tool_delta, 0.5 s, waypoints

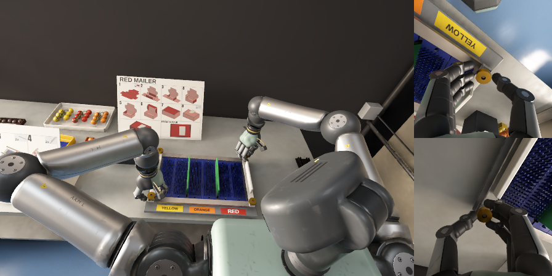R 266 763 716, 0 100 -7, -85 -3 -52, 23, tips 0 -19 145, 23 11 145, 0 22 148, -23 11 145. L -128 762 479, 0 100 5, -84 3 -54, 33, tips 0 26 145, 23 -24 146, 0 -24 146, -23 -24 147. Base. Camera 806, 7 68 73, 99 -11 0

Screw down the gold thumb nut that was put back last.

R500500500500500500485t500508497i500499500m500488497r500499500 L499502500500500507478t500494500i500507500m500505500r500508500 B500500500
